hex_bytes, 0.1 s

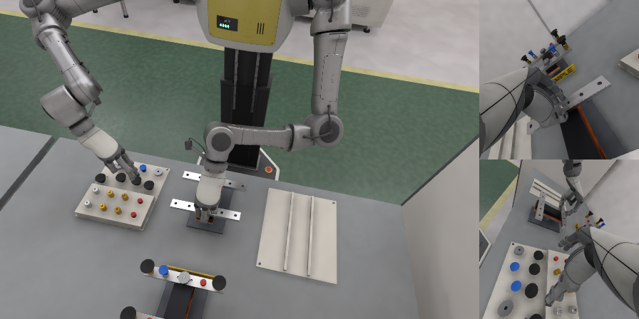R -333 728 504, 0 100 0, 83 0 -55, 104, tips 9 -10 133, 26 112 135, 6 113 135, -11 43 72. L -60 764 380, 0 100 0, 18 0 98, 21, tips 15 -30 134, 26 -67 135, 7 -67 135, -11 -46 60. Base. Camera 860, 4 80 60, 100 -5 0

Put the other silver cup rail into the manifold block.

8008008008008008000008008008008008008008008008008008008008008018277FD7FC7E4F27800800800800800800800800800800800800800800800
